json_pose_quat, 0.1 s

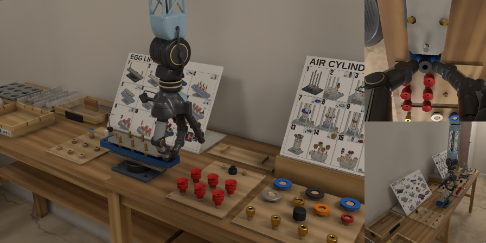R 601 -126 883, 0 0 -100, 100 -5 0, 19, tips 0 -23 176, 30 109 169, 0 20 178, -30 108 170. Base. Camera -279 -722 1381, 79 50 -36, 53 -85 -1
{"arm": {"position": [0.601, -0.126, 0.883], "rotation": [0.002, -0.726, -0.688, -0.001], "gripper": 0.019, "thumb": [0.000, -0.023, 0.176], "index": [0.030, 0.109, 0.169], "middle": [0.000, 0.020, 0.178], "ring": [-0.030, 0.108, 0.170]}, "base": [0.000, 0.000, 0.000]}

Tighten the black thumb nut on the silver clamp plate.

{"arm": {"position": [0.601, -0.126, 0.885], "gripper": 0.005, "thumb": [0.000, -0.017, 0.174], "index": [0.030, 0.101, 0.173], "middle": [0.000, 0.010, 0.175], "ring": [-0.030, 0.102, 0.173]}}
